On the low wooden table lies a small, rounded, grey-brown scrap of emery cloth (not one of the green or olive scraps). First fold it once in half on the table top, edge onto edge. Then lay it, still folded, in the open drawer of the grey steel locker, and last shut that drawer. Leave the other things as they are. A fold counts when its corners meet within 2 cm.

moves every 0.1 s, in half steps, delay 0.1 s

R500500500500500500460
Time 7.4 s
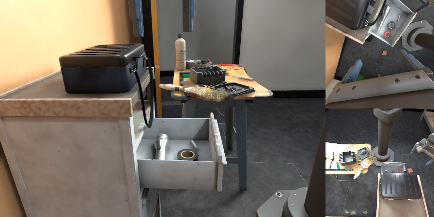C521 R501505368500600500579500562110

R502502510500498500460
R503508526500494500460
R507514552500490500500
R510520573500486500460
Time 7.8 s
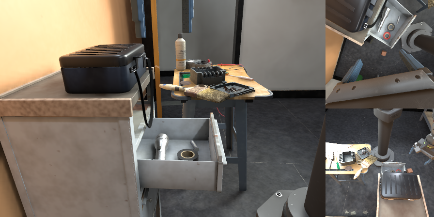C521 R501506372500600500577500564097

R512526596500482500467
R514532615500478500500
R515534622500478500500
R515536627500476500500
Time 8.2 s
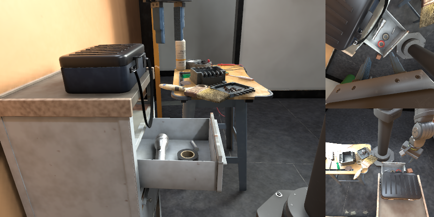C521 R504512393499600499567501574053

R516536625502476501500
R517536628502476501500
R517534623501476498500
R515534627501476498500
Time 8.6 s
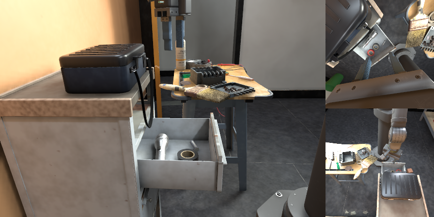C521 R508520419499600500553501585053

R516534625502476501500
R516536625502476501500
R516536625500476500500
R515536627500476500500
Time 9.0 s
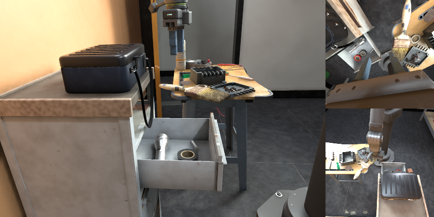C521 R511527446500600500537500593053

R515534627502476501500
R516534625502476501500
R517534623502476501500
R516536625502476501500
